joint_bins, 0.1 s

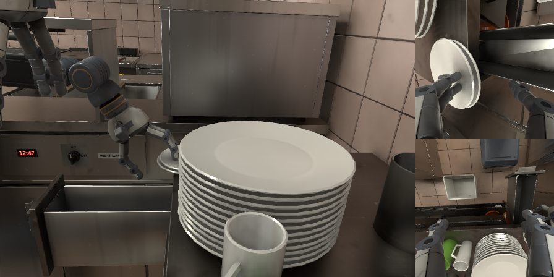R joints 6 115 170 0 -115 -95, 583 -222 1149, 0 0 -100, 0 100 0, 126, tips 0 -75 146, 12 74 147, -12 74 147. L joints -13 89 117 -8 -57 14, 708 51 925, 54 -1 -84, -84 1 -54, 84, tips 0 53 146, 12 -49 147, -12 -49 147. Torso joints 632. Camera 774 -590 1244, 8 93 -37, 100 -7 4

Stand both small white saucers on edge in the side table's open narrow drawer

128 128 128 128 128 128 255 128 128 128 128 128 128 128 128 128 128 129 128 128 127 128 172 128 128 128 128 127 128 128 128 128 128
